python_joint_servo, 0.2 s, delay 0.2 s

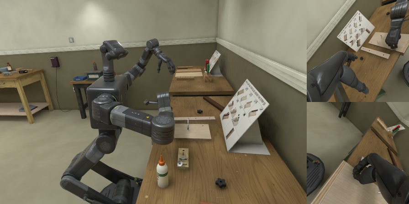R joints 87 32 -85 125 79 -58 7, 324 30 907, 2 0 -100, 7 100 0, 0, tips 15 38 124, 24 51 126, 7 54 126, -10 40 63, -22 39 58. L joints 103 75 -48 116 109 -97 14, 349 300 1164, 0 0 -100, -82 57 0, 96, tips 15 12 123, 21 -106 124, 4 -106 125, -13 -107 122, -28 -104 102. Torso joints 244. Base. Camera 334 -1044 1466, -6 93 -37, 100 4 -7
right.servo_j([1.512, 0.556, -1.485, 2.174, 1.386, -1.005, 0.123])
right.gripper.move(0.000)
right.move_thumb(0.015, 0.038, 0.124)
right.move_index(0.024, 0.051, 0.126)
right.move_middle(0.007, 0.054, 0.126)
right.move_ring(-0.010, 0.040, 0.063)
right.move_little(-0.022, 0.039, 0.058)
left.servo_j([1.802, 1.313, -0.831, 2.033, 1.900, -1.687, 0.252])
left.gripper.move(0.096)
left.move_thumb(0.015, 0.012, 0.123)
left.move_index(0.021, -0.106, 0.124)
left.move_middle(0.004, -0.106, 0.125)
left.move_ring(-0.013, -0.107, 0.122)
left.move_little(-0.028, -0.104, 0.102)
torso.move(0.244)
base.move(0.000, 0.000, 0.000)

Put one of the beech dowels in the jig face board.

right.servo_j([1.501, 0.556, -1.493, 2.171, 1.373, -0.999, 0.119])
right.move_thumb(0.015, 0.040, 0.124)
right.move_index(0.023, 0.049, 0.125)
right.move_middle(0.007, 0.052, 0.125)
right.move_little(-0.021, 0.039, 0.058)
